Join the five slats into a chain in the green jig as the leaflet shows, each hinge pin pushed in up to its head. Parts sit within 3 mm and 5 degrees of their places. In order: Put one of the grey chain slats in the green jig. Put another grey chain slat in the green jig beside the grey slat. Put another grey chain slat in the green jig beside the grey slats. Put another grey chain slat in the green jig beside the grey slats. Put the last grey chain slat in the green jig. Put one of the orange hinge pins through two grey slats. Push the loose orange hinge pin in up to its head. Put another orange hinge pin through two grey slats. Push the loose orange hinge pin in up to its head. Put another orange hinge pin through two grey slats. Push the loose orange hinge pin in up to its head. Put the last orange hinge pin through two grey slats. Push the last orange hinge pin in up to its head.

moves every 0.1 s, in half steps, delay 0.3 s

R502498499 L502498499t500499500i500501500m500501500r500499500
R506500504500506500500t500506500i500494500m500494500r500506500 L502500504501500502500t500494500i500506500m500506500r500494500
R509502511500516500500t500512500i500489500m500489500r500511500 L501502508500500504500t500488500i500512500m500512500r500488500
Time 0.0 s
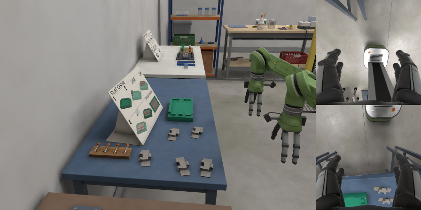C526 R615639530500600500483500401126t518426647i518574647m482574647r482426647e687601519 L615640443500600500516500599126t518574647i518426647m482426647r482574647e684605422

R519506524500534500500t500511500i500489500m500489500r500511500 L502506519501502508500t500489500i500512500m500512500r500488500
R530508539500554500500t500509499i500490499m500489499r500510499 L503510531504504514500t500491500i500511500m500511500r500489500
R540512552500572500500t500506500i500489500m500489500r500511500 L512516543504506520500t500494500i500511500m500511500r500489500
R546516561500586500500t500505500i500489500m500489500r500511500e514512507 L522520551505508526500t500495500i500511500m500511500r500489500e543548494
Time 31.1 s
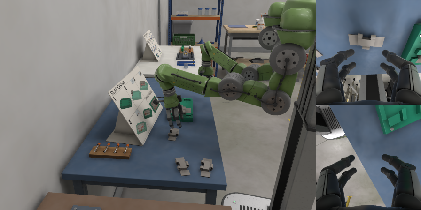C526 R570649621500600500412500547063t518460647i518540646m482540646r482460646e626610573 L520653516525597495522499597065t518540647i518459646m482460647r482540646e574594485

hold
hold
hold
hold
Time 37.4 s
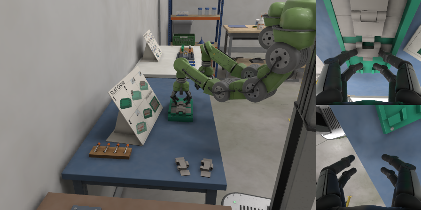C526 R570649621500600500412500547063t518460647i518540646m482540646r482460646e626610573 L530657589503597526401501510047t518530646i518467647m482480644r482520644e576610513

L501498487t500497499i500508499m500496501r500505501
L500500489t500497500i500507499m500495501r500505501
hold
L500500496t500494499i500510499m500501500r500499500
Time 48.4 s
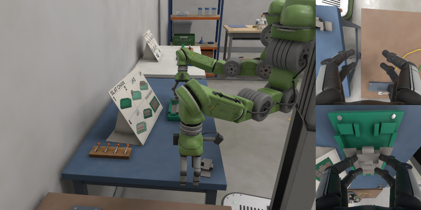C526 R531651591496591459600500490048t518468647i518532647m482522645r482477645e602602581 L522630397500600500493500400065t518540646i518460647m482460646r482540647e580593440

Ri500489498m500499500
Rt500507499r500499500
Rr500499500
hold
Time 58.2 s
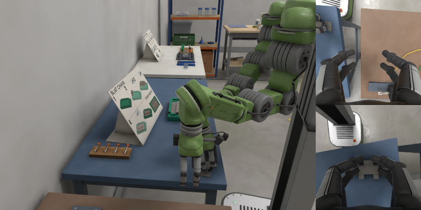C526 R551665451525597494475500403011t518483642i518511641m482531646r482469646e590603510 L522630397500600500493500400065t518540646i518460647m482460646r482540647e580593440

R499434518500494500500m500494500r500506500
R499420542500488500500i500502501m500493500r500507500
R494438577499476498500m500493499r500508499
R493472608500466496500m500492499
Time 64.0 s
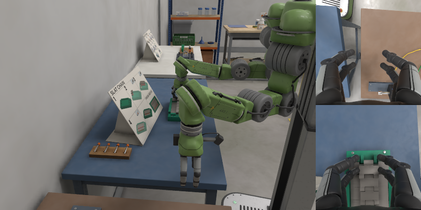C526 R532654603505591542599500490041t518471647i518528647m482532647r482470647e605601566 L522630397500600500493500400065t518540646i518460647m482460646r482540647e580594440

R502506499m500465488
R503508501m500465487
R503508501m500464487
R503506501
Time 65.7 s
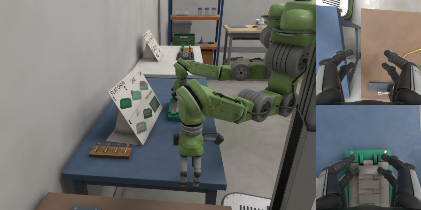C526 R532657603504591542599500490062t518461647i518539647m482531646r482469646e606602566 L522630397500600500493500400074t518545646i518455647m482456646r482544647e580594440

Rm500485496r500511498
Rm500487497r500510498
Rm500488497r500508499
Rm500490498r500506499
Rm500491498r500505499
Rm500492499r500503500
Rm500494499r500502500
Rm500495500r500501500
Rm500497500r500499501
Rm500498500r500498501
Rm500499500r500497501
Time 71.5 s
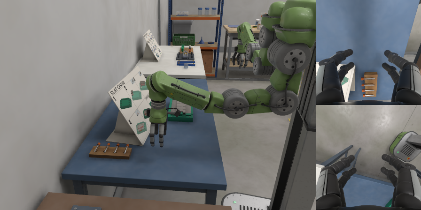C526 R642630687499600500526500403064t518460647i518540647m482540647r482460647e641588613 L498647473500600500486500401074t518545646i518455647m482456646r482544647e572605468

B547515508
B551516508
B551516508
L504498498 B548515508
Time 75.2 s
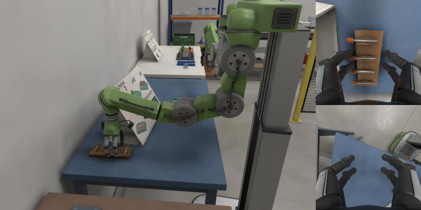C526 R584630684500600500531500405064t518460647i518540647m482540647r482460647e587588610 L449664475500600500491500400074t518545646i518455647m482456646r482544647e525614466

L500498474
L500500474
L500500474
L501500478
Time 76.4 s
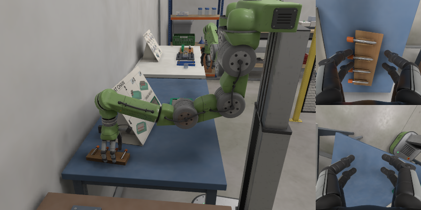C526 R584630684500600500531500405064t518460647i518540647m482540647r482460647e587588610 L449662465500600500491500400075t518545646i518455647m482455647r482544647e524613463

L501498497
hold
hold
hold
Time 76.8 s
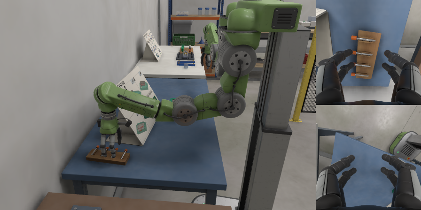C526 R584630684500600500531500405064t518460647i518540647m482540647r482460647e587588610 L449655466500600500491500400075t518545646i518455647m482456646r482544647e524610463

L502486499500498500500t500494500i500506500m500505500r500495500
R501498497 L504472500499494498500t500489500i500511500m500511500r500489500
L509470507501474493500t500488500i500512500m500512500r500488500
L517476514503448486500t500488500i500512500m500512500r500488500
L521484519505430481500t500488500i500512500m500512500r500488500
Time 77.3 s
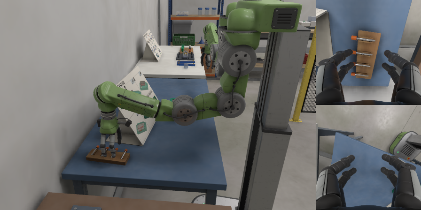C526 R584630684500600500531500405064t518460647i518540647m482540647r482460647e587588610 L449655466500600500491500400075t518545646i518455647m482455647r482544647e524609463

L525494522506420478500t500488500i500512500m500512500r500488500
L527500521510414478500t500499500i500502500m500502500r500498500
L527500521515414480500t500494499i500509498m500509498r500491498
L529500522519414483500t500498500i500502500m500503500r500497500
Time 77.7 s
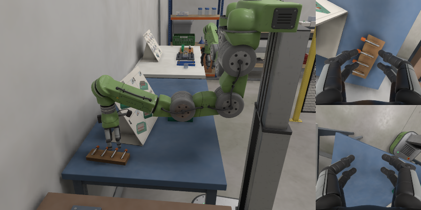C526 R584630684500600500531500405064t518460647i518540647m482540647r482460647e587588610 L452649469509600503525501403043t518528647i518470647m482470647r482530647e521605463

L531502521520416485500t500495500i500504500m500505500r500496500
L527514517519426489500t500497499i500504499m500504499r500496499
L522526515516440493500t500490497i500515495m500514495r500486495
L514530507511464495500t500499500i500501500m500502500r500498500
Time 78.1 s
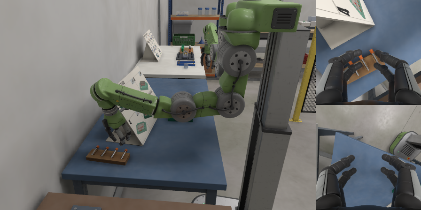C526 R584630684500600500531500405064t518460647i518540647m482540647r482460647e587588610 L458649475516596522579501439027t518521646i518479646m482479646r482521646e523606461

L505528502t500496499i500506499m500507498r500493498
L501518497t500505502i500493503m500493503r500507503
L501506497
Li500495502m500494502
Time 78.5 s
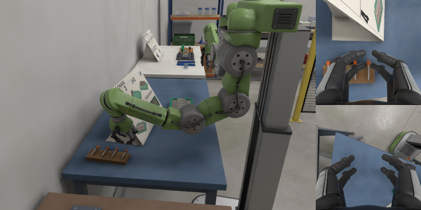C526 R584630684499600500531500405064t518460647i518540647m482540647r482460647e587588610 L462653479508592538598500478011t518514645i518487644m482487644r482512644e530619459

hold
hold
L501500497
L501502497
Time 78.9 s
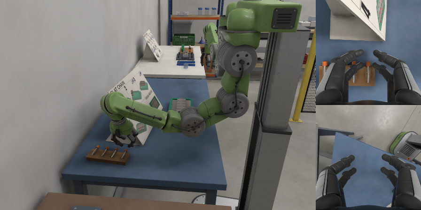C526 R584630684500600500531500405064t518460647i518540647m482540647r482460647e587588610 L462656479508592538598500479022t518519646i518481646m482481646r482518647e531620459

L502514499500498500500
L504526498e505512502
L501528497e506508499
L501524497
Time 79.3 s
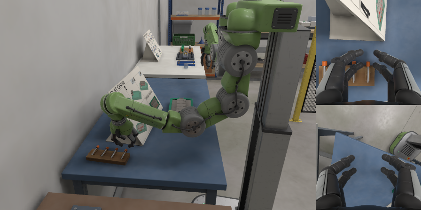C526 R584630684500600500531500405064t518460647i518540647m482540647r482460647e587588610 L462656479508592538598500479023t518519647i518481647m482481647r482519647e531621459

L501514497
L502506499
hold
hold
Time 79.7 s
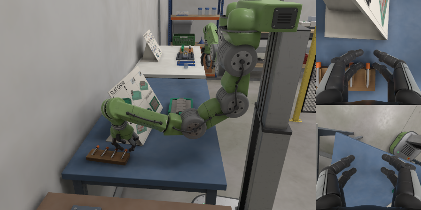C526 R584630684500600500531500405064t518460647i518540647m482540647r482460647e587588610 L462662479508592538598500480023t518519647i518481647m482481647r482519647e532623459

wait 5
Lt500495500i500505500m500505500r500495500
hold
Lt500495500i500505500m500505500r500495500
Lt500495500i500506500m500505500r500495500
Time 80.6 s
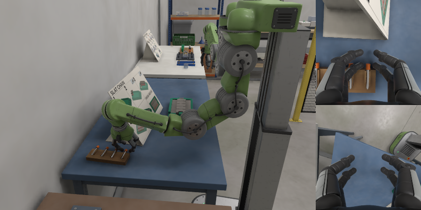C526 R584630684500600500531500405064t518460647i518540647m482540647r482460647e587588610 L462663479508592538598500480023t518519647i518481647m482481647r482519647e532623459

Lt500495500i500505500m500505500r500495500
Lt500495500i500506500m500505500r500495500
Lt500495500i500506500m500500499r500499500
Lt500495500i500506500m500500499
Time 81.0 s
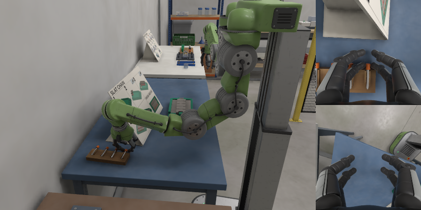C526 R584630684500600500531500405064t518460647i518540647m482540647r482460647e587588610 L462663479508592538598500480011t518513647i518486647m482486647r482514647e532623459

Lt500499499i500503499m500505498r500495498
Lt500497498i500506497m500510497r500490496
Lt500498498i500504497m500508498r500492497
Lt500498499
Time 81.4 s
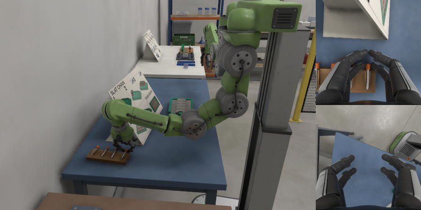C526 R584630684500600500531500405064t518460647i518540647m482540647r482460647e587588610 L462663479508592538598500480000t518507647i518493647m482487647r482513648e532623459

L501498497
L501494497
L501490497
L503486497
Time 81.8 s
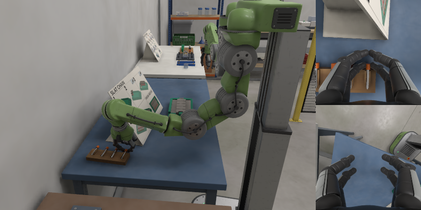C526 R584630684500600500531500405064t518460647i518540647m482540647r482460647e587588610 L462663479508592538598500480000t518507646i518494646m482488647r482512647e532623459

L503484497
L501480497
L501480497
L502484499
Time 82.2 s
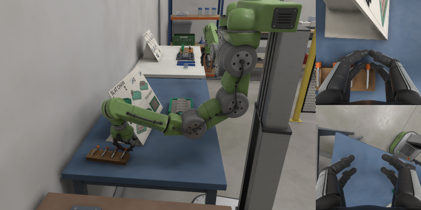C526 R584630684500600500531500405064t518460647i518540647m482540647r482460647e587588610 L462661479508592538598500480000t518507646i518494646m482488647r482512647e532623459

L502488499
hold
L501496497
hold
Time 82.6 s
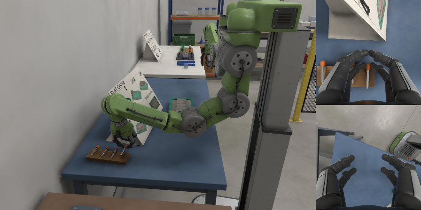C526 R584630684500600500531500405064t518460647i518540647m482540647r482460647e587588610 L462657479508592538598500480000t518507646i518494646m482488647r482512647e531621459

hold
hold
L503482497
L507466495495498502500
L527460488474492505500
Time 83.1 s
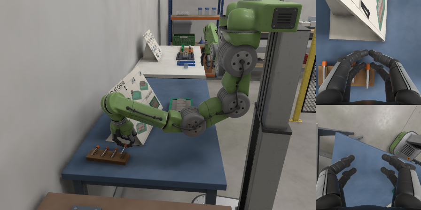C526 R584630684500600500531500405064t518460647i518540647m482540647r482460647e587588610 L462656479508592538598500480000t518507646i518494646m482488647r482512647e531620459

L551460482451488508500
L585468489438492512500
L608478503437502515500
L612488527457518512500
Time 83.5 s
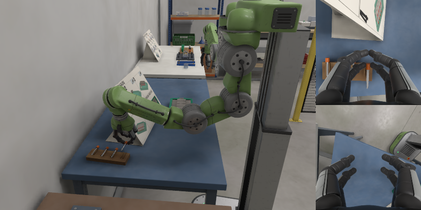C526 R583630684500600500531500405064t518460647i518540647m482540647r482460647e587588610 L464651478505595530598500482000t518507646i518494646m482488647r482512647e534616460

L607498551485534506500
Re500502500 L598506569507544501500e584494477
L589508579520548496500
L584506588526550491500
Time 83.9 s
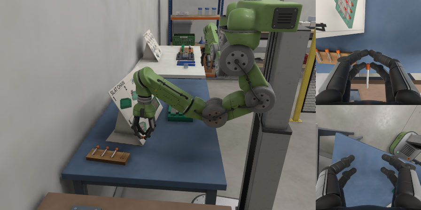C526 R584630684499600500531500405064t518460647i518540647m482540647r482460647e587588610 L485645478494599491598505480000t518507646i518494646m482488647r482512647e557614464

L580506594529552485500
L575504598525550483500
L574502599522548481500
L572498600518546481500
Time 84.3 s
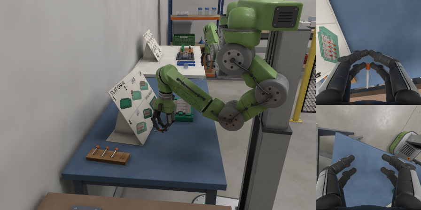C526 R584630684500600500531500405064t518460647i518540647m482540647r482460647e586588610 L504646495493600504585508448000t518507646i518494646m482488647r482512647e571615459

L572498600514544483500
L573496601511544484500
L574498601508544483500
L575498602504544485500
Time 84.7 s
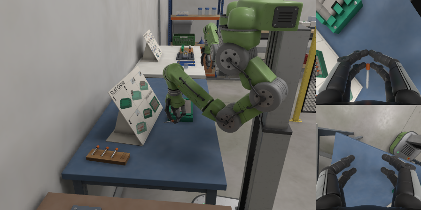C526 R584630684500600500531500405064t518460647i518540647m482540647r482460647e586588610 L520647517509598518563509423000t518507646i518494646m482488647r482512647e568616460

L574502601502546488500
L578504599498550490500
L578510595496550491500
L571526583495546493500
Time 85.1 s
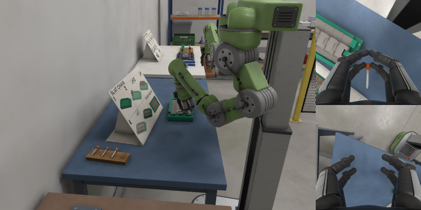C526 R584630684500600500531500405064t518460647i518540647m482540647r482460647e586588610 L536646540525595516536506407000t518507646i518494646m482488647r482512647e561616470

L557538565498538495500
L533540536500522496500
L514536511502508499500
L504522498
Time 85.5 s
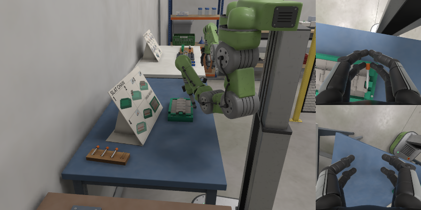C526 R584630684500600500531500405064t518460647i518540647m482540647r482460647e586588609 L552650560535594500501500400000t518507646i518494646m482488647r482512647e556612490

hold
L501500497
hold
hold
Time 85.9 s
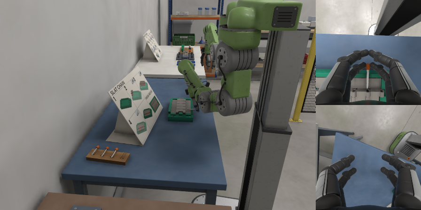C526 R584630684500600500531500405064t518460647i518540647m482540647r482460647e586588609 L557657565536593496490499400000t518507646i518494646m482488647r482512647e556616495

hold
hold
hold
L498498496500500496500
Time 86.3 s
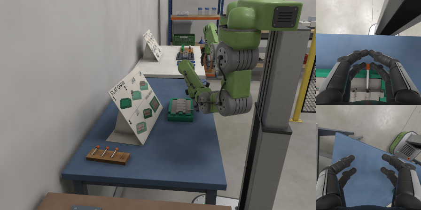C526 R584630684500600500531500405064t518460647i518540647m482540647r482460647e586588610 L557657565536593497491500400000t518507646i518494646m482488647r482512647e556616495

L496500495499498494500
L495500498
L495500498
Re501502502 L493498499e496488502
